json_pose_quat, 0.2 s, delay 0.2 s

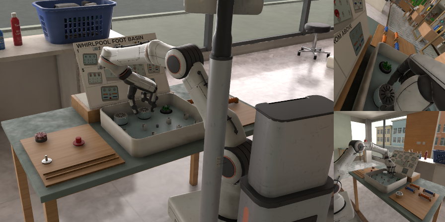R 671 106 51, 1 -3 -100, -8 -100 3, 32, tips 17 30 176, 22 103 178, 9 64 89, -14 61 80, -31 59 72. Base. Camera -795 582 754, 84 -34 -42, -36 -93 2
{"arm": {"position": [0.671, 0.106, 0.051], "rotation": [0.016, 0.999, -0.038, 0.005], "gripper": 0.032, "thumb": [0.017, 0.030, 0.176], "index": [0.022, 0.103, 0.178], "middle": [0.009, 0.064, 0.089], "ring": [-0.014, 0.061, 0.080], "little": [-0.031, 0.059, 0.072]}, "base": [0.000, 0.000, 0.000]}

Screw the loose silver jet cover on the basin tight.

{"arm": {"position": [0.670, 0.105, 0.051], "rotation": [0.017, 0.970, -0.243, -0.005], "gripper": 0.016, "thumb": [0.026, 0.050, 0.172], "index": [0.023, 0.086, 0.174], "ring": [-0.014, 0.062, 0.079], "little": [-0.030, 0.059, 0.072]}}
